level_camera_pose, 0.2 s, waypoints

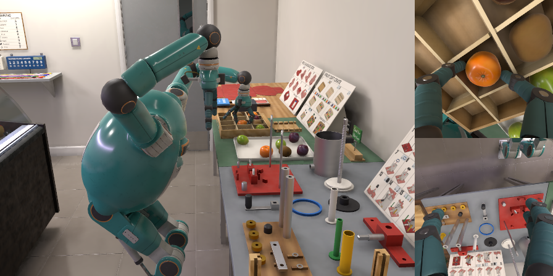R 1 321 1100, 0 100 0, 5 0 100, 126, tips 0 -75 146, 12 74 147, -12 74 147. L 171 585 1897, -3 100 1, 83 3 -56, 87, tips 0 35 143, 12 -36 149, -12 -103 128. Base. Camera 629, -1 33 94, 100 2 0
R500580525500600500505500600126t500500500i500500500m500500500 L543646724497600501583503444087t500500500i500500500m500500500 B500500500

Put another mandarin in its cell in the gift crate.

R501580525 L543647724496600502584504445093t500499499i500490500
